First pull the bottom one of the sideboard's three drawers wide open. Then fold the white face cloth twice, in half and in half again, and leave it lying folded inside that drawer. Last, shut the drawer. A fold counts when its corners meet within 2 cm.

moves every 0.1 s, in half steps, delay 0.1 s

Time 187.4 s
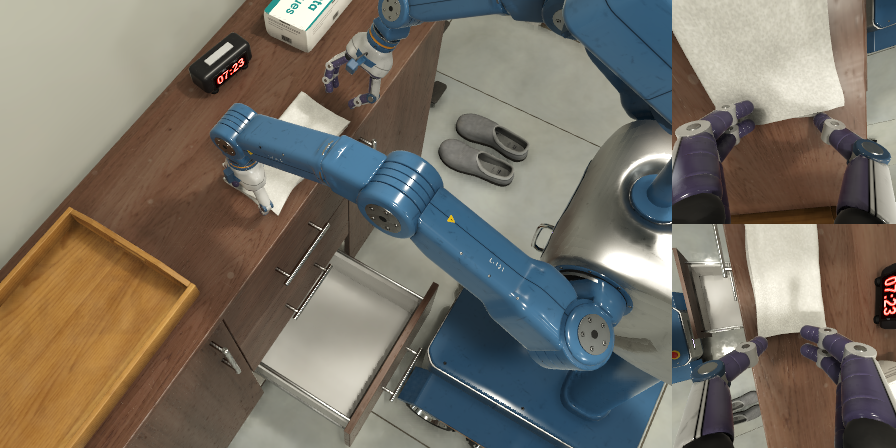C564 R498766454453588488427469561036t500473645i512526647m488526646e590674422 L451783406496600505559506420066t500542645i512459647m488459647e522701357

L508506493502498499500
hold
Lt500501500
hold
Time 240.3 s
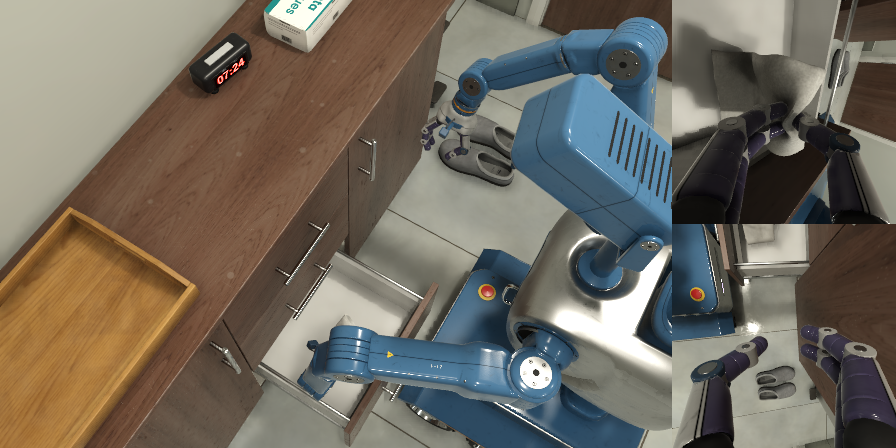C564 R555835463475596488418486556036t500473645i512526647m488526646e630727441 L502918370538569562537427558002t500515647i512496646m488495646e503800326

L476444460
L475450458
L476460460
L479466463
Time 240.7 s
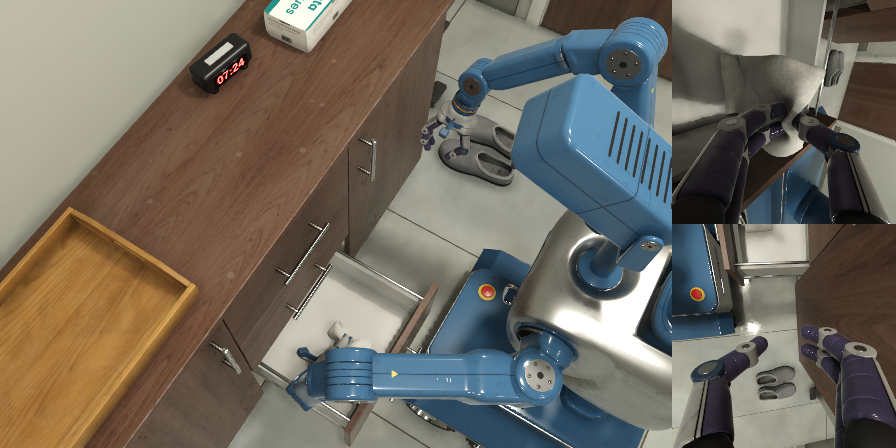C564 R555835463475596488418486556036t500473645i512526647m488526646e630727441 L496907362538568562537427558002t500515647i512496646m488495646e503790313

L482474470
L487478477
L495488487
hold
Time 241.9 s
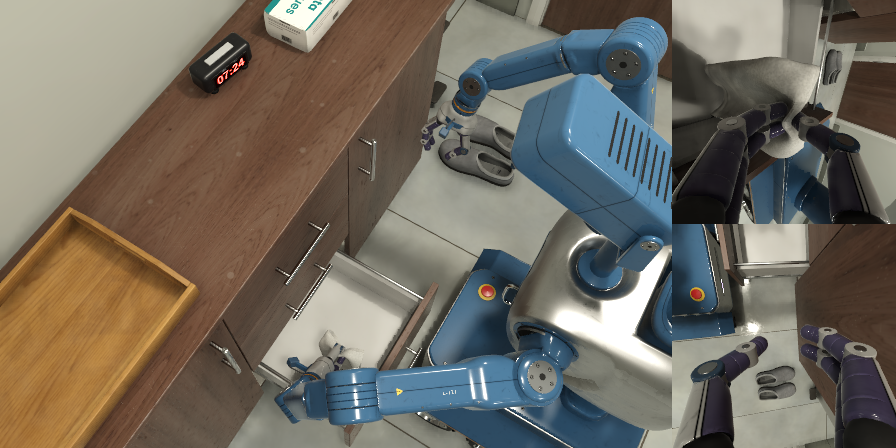C564 R555835463475596488418486556036t500473645i512526647m488526646e630727441 L492901355539568562537427558002t500515647i512496646m488495646e504787305

hold
hold
hold
hold
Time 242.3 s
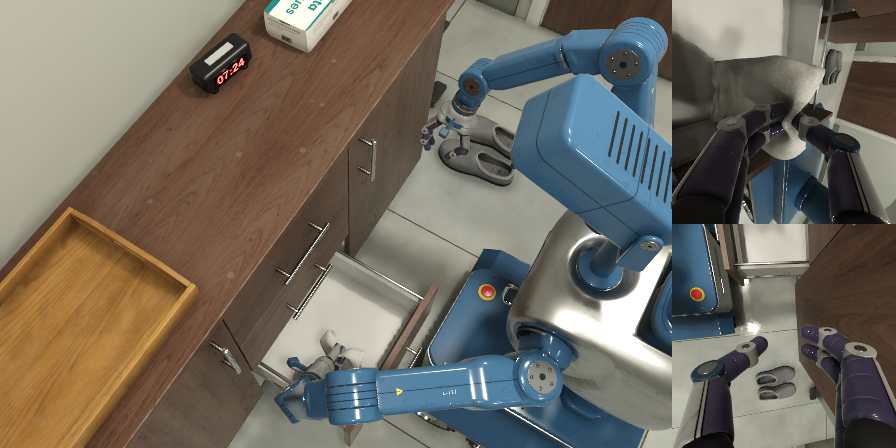C564 R555835463475596488418486556036t500473645i512526647m488526646e630727441 L492901355539568562537427558002t500514647i512496646m488495646e504787305

hold
hold
hold
hold
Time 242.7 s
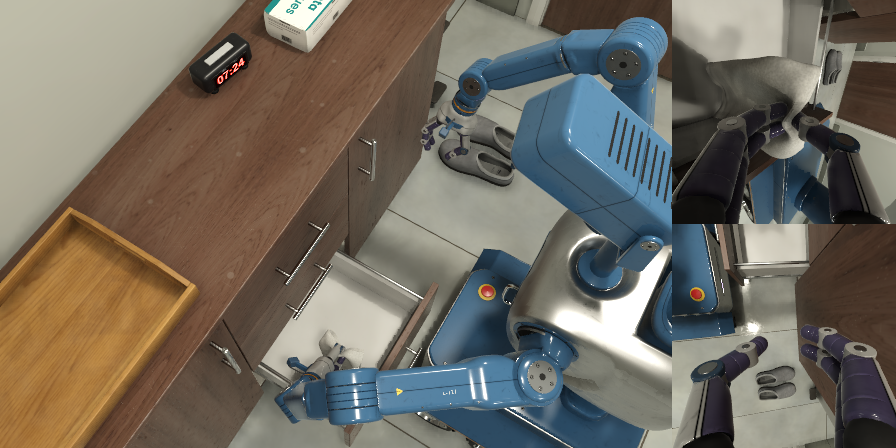C564 R555835463475596488418486556036t500473645i512526647m488526646e630727441 L492901355539568562537427558002t500515647i512496646m488495646e504787305

hold
hold
hold
hold
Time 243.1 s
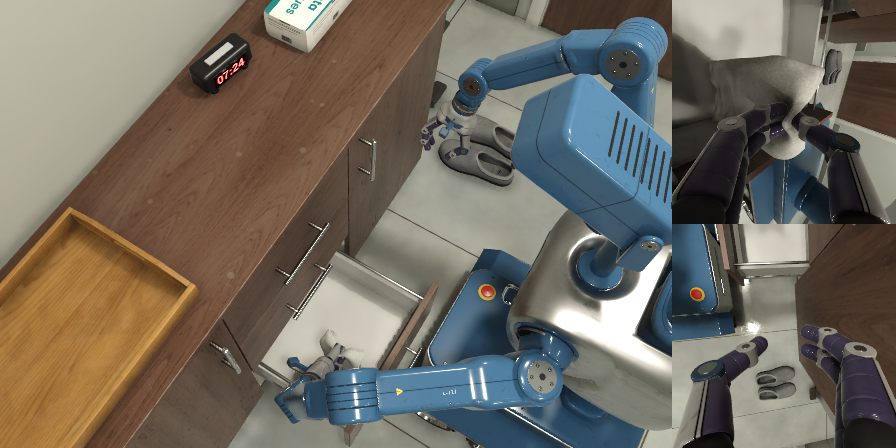C564 R555835463475596488418486556036t500473645i512526647m488526646e630727441 L492901355539568562537427558002t500514647i512496646m488495646e504787305

hold
hold
hold
hold
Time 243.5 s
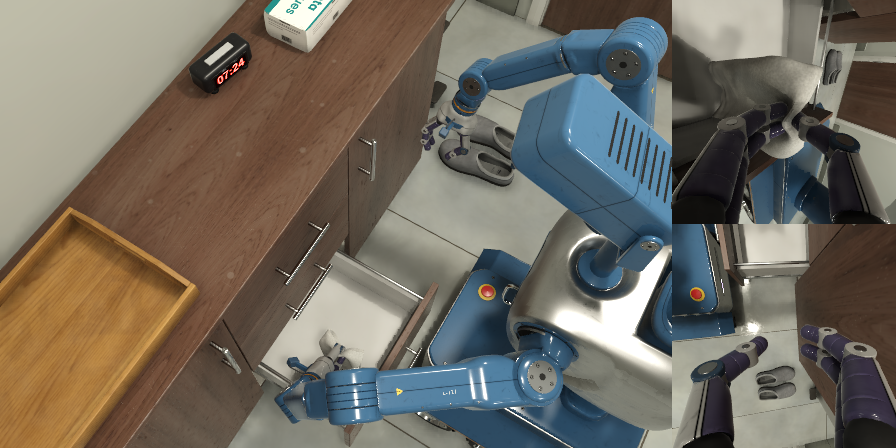C564 R555835463475596488418486556036t500473645i512526647m488526646e630727441 L492901355539568562537427558002t500515647i512496646m488495646e504787305

hold
hold
hold
hold
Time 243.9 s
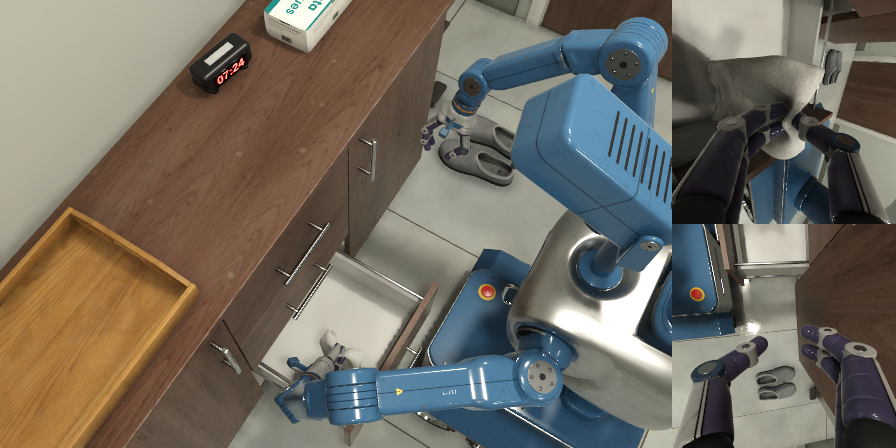C564 R555835463475596488418486556036t500473645i512526647m488526646e630727441 L492901355539568562537427558002t500515647i512496646m488495646e504787305

hold
hold
hold
hold
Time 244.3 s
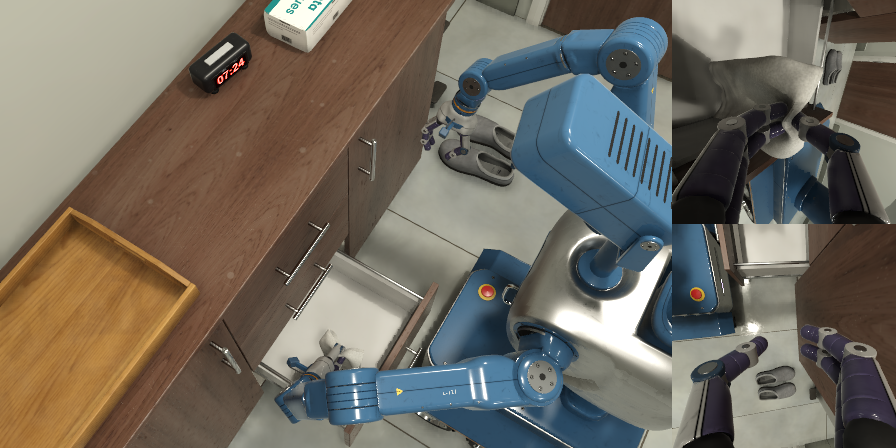C564 R555835463475596488418486556036t500473645i512526647m488526646e630727441 L492901355539568562537427558002t500514647i512496646m488495646e504787305

hold
hold
hold
hold
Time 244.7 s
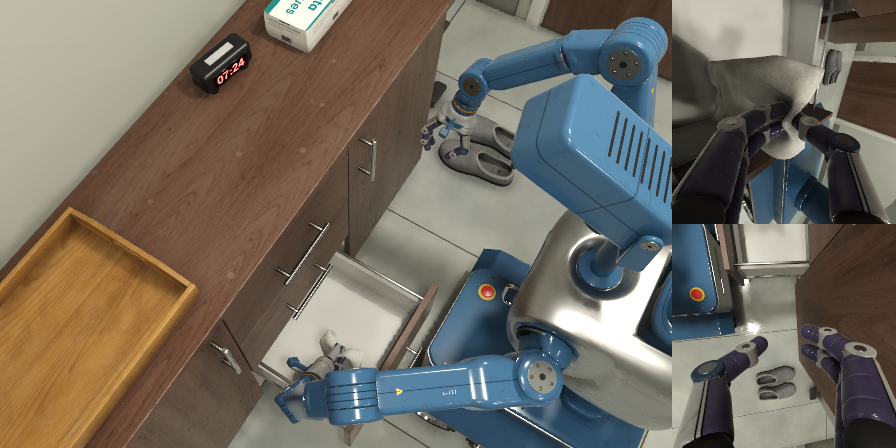C564 R555835463475596488418486556036t500473645i512526647m488526646e630727441 L492901355539568562537427558002t500514647i512496646m488495646e504787305

hold
hold
hold
hold
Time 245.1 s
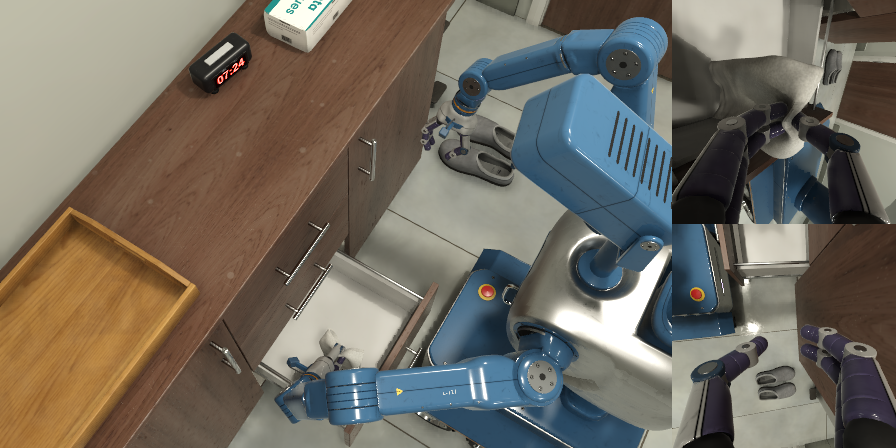C564 R555835463475596488418486556036t500473645i512526647m488526646e630727441 L492901355539568562537427558002t500514647i512496646m488495646e504787305

L497506499
L494516500
L493524505
L495526510
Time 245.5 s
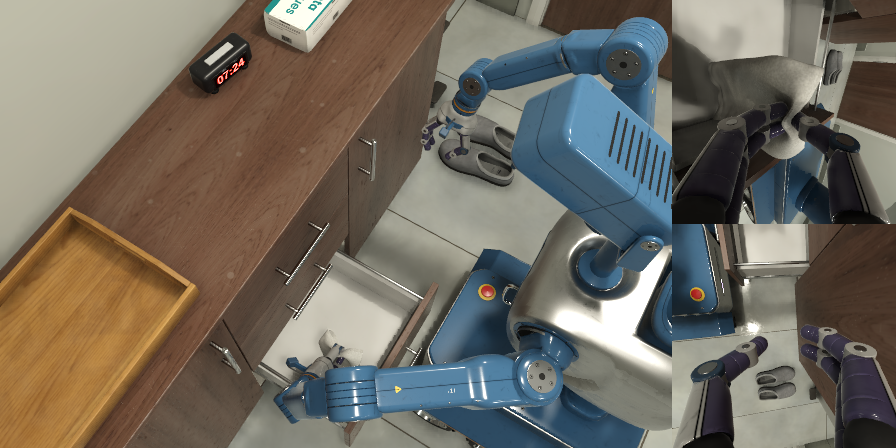C564 R555835463475596488418486556036t500473645i512526647m488526646e630727441 L491903355539568562536427558002t500515647i512496646m488495646e503789307

L507524519
L516520526
L522516530
L523514532
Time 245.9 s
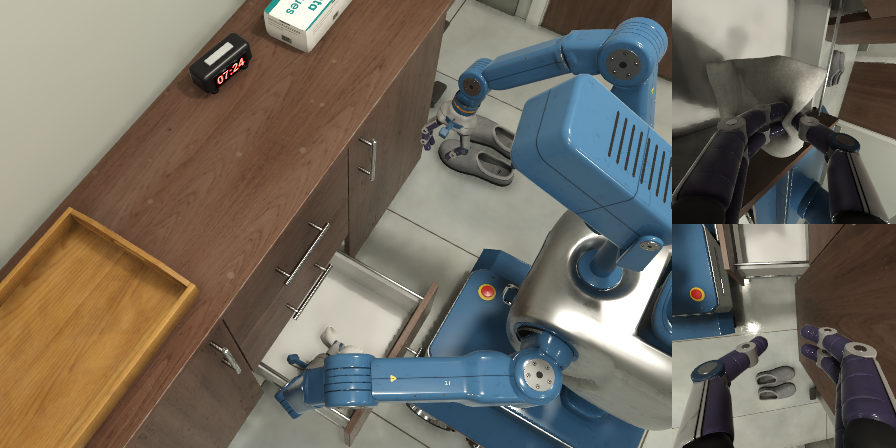C564 R555835463475596488418486556036t500473645i512526647m488526646e630727441 L492908359539568562536427558002t500514647i512496646m488495646e502793314

L524514534
L525514533
L525514533
L525514538
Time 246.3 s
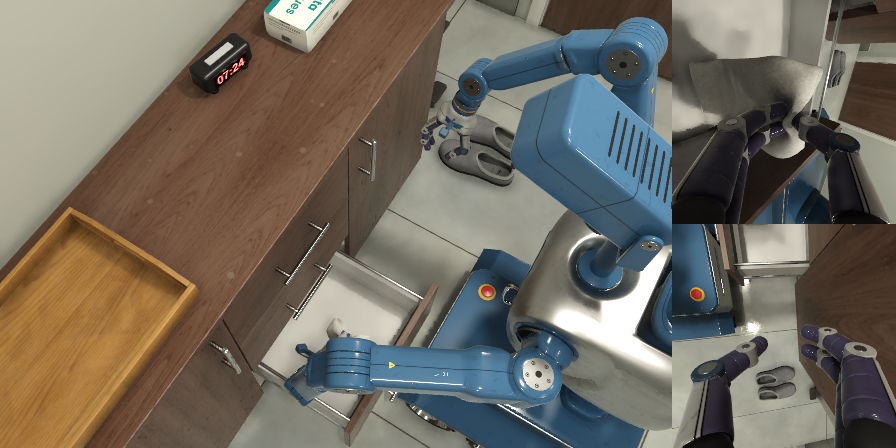C564 R555835463475596488418486556036t500473645i512526647m488526646e630727441 L497912367539568562536427558002t500514647i512496646m488495646e503795321

L525514538
L527514537
L526514535
L527516537
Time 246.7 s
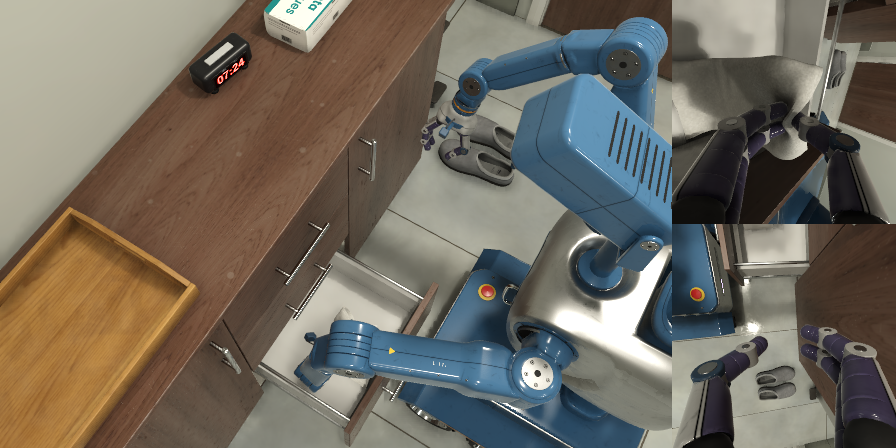C564 R555835463475596488418486556036t500473645i512526647m488526646e630727441 L502916375539568562537427558002t500514647i512496646m488495646e504797330

L527518537
L524518536
L526518535
L526520535
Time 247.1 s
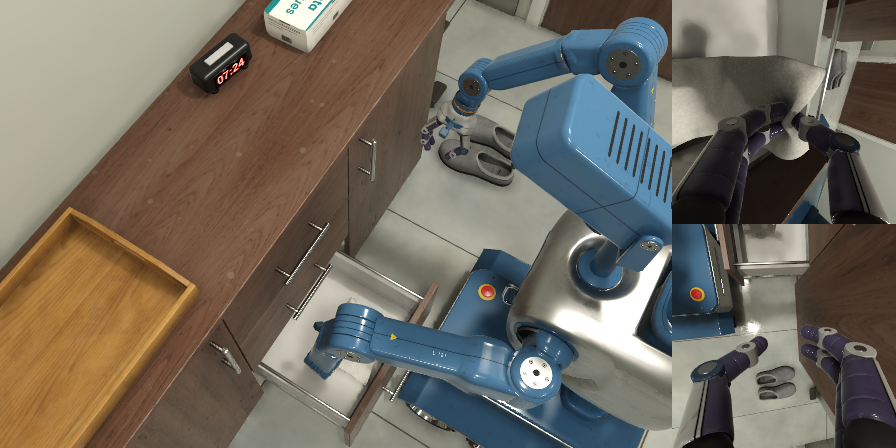C564 R555835463475596488418486556036t500473645i512526647m488526646e630727441 L508921385539568562537427558002t500514647i512496646m488495646e506802341

L524520534
L524522534
L524522534
L525524531
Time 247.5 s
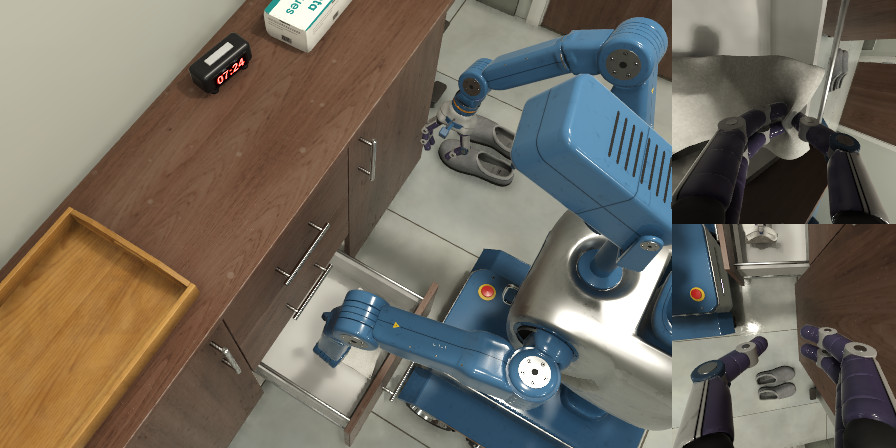C564 R555835463475596488418486556036t500473645i512526647m488526646e630727441 L512925392539568562537427558002t500514647i512496646m488495646e509805346

L521524528
L521526528
L518524525
L517522523
